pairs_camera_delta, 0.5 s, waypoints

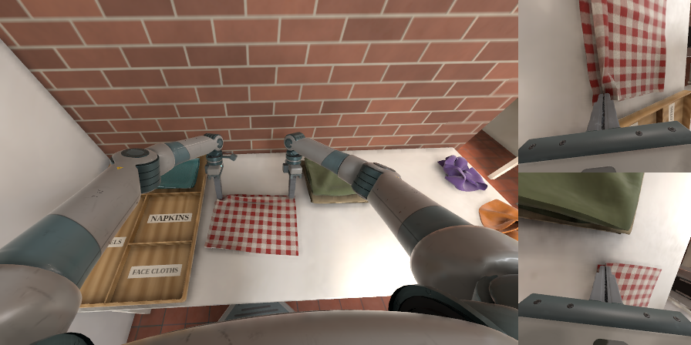R 152 105 884, 2 90 43, 4 42 -90, 2. L -186 109 881, 2 91 42, 4 42 -91, 2. Base. Head -7 51. Camera 1580, 0 -63 -78

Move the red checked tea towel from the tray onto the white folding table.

R: position x=+1 y=+0 z=+2 rotation rx=+0.0 ry=+0.1 rz=-0.2 grip=-2 | L: position x=-1 y=-5 z=+6 rotation rx=+0.2 ry=-0.2 rz=+0.3 grip=+1 | base forward=+0 left=+0 turn_left=+0.0
